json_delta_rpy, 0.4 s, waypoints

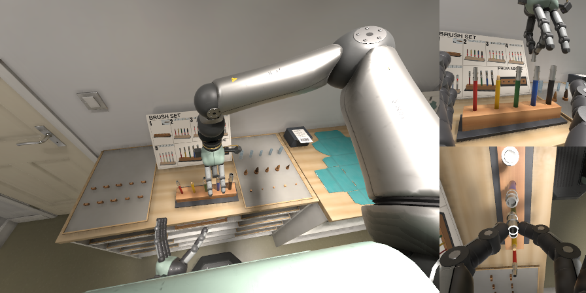R 441 -31 215, 0 0 -100, -100 -1 0, 7, tips 0 -13 145, 23 87 141, 0 12 147, -23 92 138. L 268 95 164, 90 -32 31, -33 -94 0, 126, tips 0 76 145, 23 -74 147, 0 -74 147, -23 -74 147. Base. Head -8 48. Camera 130 -11 700, 66 -9 -74, -14 -99 0

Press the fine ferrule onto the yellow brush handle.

{"right": {"position": {"x": 1.1, "y": 76.7, "z": -12.8}, "rotation": {"roll": 0.3, "pitch": -0.1, "yaw": 0.0}, "grip": 0.00, "thumb": {"thumb_x": 0.0, "thumb_y": 3.6, "thumb_z": -1.3}, "index": {"index_x": 0.0, "index_y": 2.5, "index_z": -2.3}, "middle": {"middle_x": 0.0, "middle_y": -6.2, "middle_z": -2.2}, "ring": {"ring_x": 0.0, "ring_y": -2.4, "ring_z": 0.4}}, "left": {"position": {"x": -0.2, "y": 0.1, "z": 0.1}, "rotation": {"roll": 0.1, "pitch": 0.0, "yaw": 0.0}, "thumb": {"thumb_x": 0.0, "thumb_y": 0.2, "thumb_z": -0.1}, "index": {"index_x": 0.0, "index_y": -0.9, "index_z": 0.1}, "middle": {"middle_x": 0.0, "middle_y": 0.4, "middle_z": 0.1}, "ring": {"ring_x": 0.0, "ring_y": 0.4, "ring_z": 0.1}}, "base": {"forward": 0.0, "left": -0.1, "turn_left": 0.0}}
